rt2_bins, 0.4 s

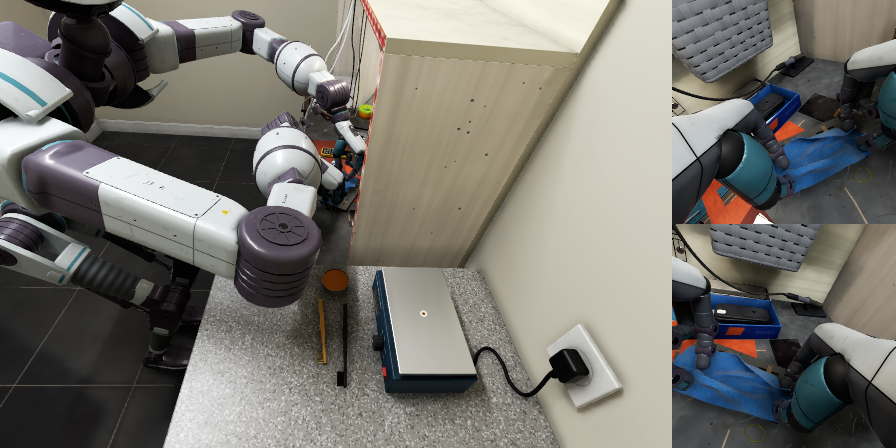R 638 74 35, 11 20 -97, 85 -52 -1, 5, tips 22 42 152, 23 80 154, 9 55 84. L 688 193 42, -18 -21 -96, -87 49 6, 1, tips 22 -43 152, 24 -74 154, 9 -54 83. Camera 590 -658 647, 7 71 -70, 100 -3 8

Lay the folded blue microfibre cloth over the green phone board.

0 128 128 128 128 128 128 235 128 125 128 128 128 128 128 128 131 128 128 128 128 128 128 247 128 130 128 127 127 129 128 128 131
